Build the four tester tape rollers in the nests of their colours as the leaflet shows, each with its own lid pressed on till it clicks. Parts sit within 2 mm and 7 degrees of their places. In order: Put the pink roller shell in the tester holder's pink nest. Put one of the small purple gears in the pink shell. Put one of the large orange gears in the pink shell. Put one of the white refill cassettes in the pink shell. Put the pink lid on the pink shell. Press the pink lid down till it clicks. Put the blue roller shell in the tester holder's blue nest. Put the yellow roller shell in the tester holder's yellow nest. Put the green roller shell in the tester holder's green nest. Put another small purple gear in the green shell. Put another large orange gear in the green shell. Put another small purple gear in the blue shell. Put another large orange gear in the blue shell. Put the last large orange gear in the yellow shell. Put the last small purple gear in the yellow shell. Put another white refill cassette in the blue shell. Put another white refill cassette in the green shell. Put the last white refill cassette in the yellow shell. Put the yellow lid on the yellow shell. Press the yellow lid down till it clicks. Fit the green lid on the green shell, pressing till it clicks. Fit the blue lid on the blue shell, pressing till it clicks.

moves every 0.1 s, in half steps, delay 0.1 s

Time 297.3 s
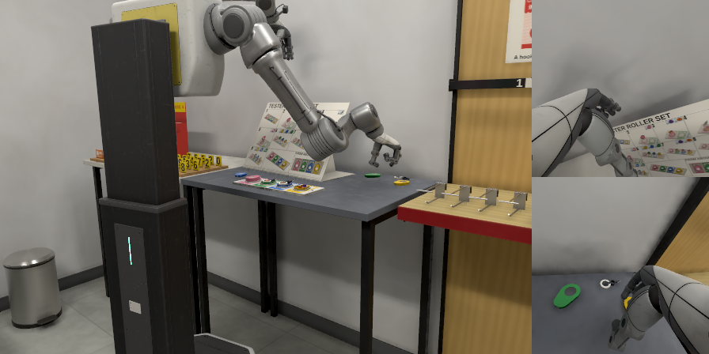C511 R609573645494596526598501517026t515522622i517580624m506547580r489543571e537535551 L516465711500600500450500414104t509510633i525388635m507387635r489387631e416405698

R587524538514490499500
R565524529509492499500
R538524519506494498500
R519520509
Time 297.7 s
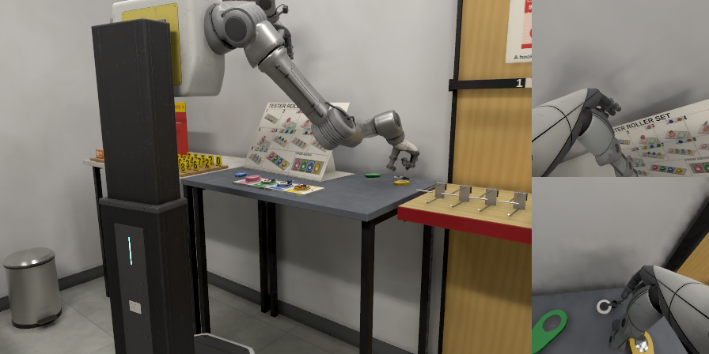C511 R626578653490594533597501525026t515522622i517580624m506547580r489543571e546529562 L516465711500600500450500414104t509510633i525388635m507387635r489387631e416405698

R505516504
R498510501
hold
hold
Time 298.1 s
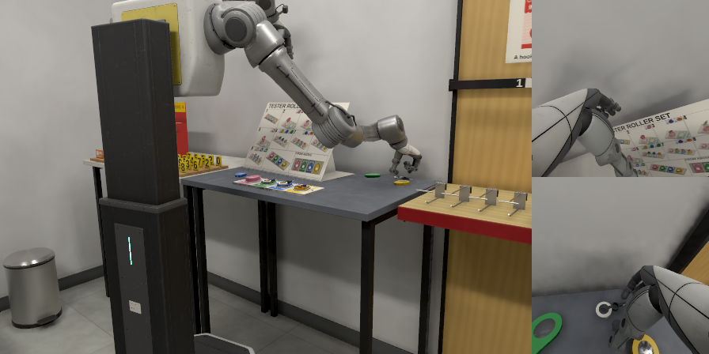C511 R627582654491594534597500526026t515522622i517580624m506547580r489543571e546528565 L516464711500600500450500414104t509510633i525388635m507387635r489387631e416405698

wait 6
R496496498
hold
hold
hold
R494502512500498500500
R490508527
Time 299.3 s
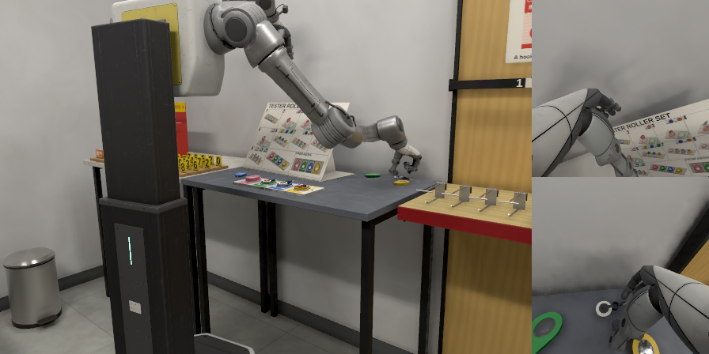C511 R627582654491594534597500525026t515522622i517580624m506547580r489543571e546528565 L516465711500600500450500414104t509510633i525388635m507387635r489387631e416405698

R486514539500498500500
R488516538
R490516524
R494510509502500499500
